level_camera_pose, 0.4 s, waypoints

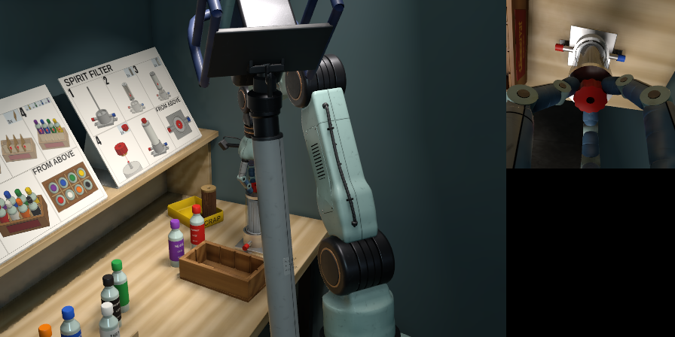R 3 691 1538, 0 100 -1, 71 0 70, 27, tips 0 -21 146, 18 11 146, -19 11 146. Base. Camera 871, 0 38 92, 100 1 0
R501673634500600499571500570027t500500500i500500500m500500500 B500500500

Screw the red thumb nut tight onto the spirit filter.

R501672634500600499599500490013t500521489i474485483m526485483
